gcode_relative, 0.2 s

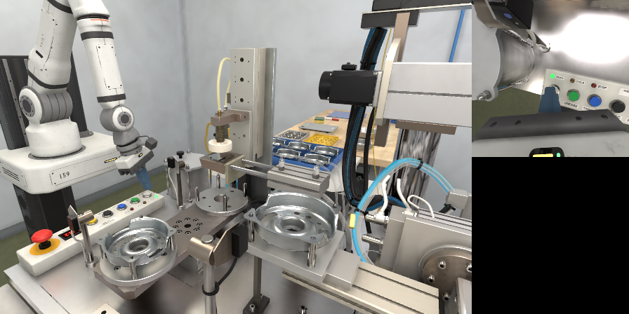R 382 97 941, 12 22 -97, 28 -94 -18, 0. Camera 1045 -386 1316, -53 78 -34, 83 56 0

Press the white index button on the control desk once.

G91 G1 X0.0 Y0.0 Z0.0 A0.0 B0.0 C0.0 S0.5
